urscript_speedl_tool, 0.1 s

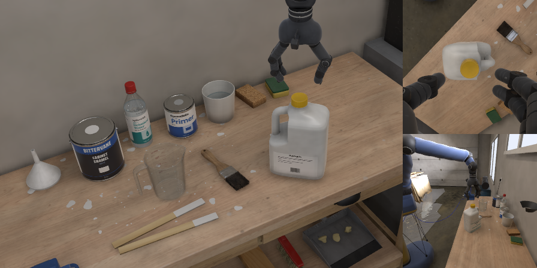R 187 824 1221, 0 100 1, -93 0 37, 80, tips 0 -52 176, 15 50 178, -15 50 178. Camera 1174, -6 64 77, 99 10 0

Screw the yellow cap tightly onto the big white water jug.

speedl(in_tool([-0.002, 0.006, -0.091, 0.00, 0.00, 0.00]), a=5)
rq_move(121)
set_thumb([0.000, 0.000, 0.000])
set_index([0.000, 0.000, 0.000])
set_middle([0.000, 0.000, 0.000])
